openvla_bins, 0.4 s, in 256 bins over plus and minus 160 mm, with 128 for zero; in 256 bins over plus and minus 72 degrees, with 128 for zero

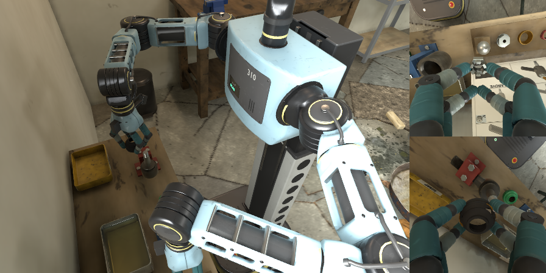R -213 21 788, 0 69 72, 90 32 -31, 31, tips 19 -24 130, 19 24 130, -19 24 130, -19 -24 130. L -41 265 554, 0 69 72, 26 70 -67, 19, tips 19 18 131, 19 -17 131, -19 -7 127, -19 7 128. Base. Camera 778, 0 -69 -72

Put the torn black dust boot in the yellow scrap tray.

81 124 144 128 142 142 37 128 130 127 128 125 126 128 125 126 128 131 126 128 128 128 128 128 128 8 128 128 128 128 128 128 128 128 128 128 128 128 128 128 128
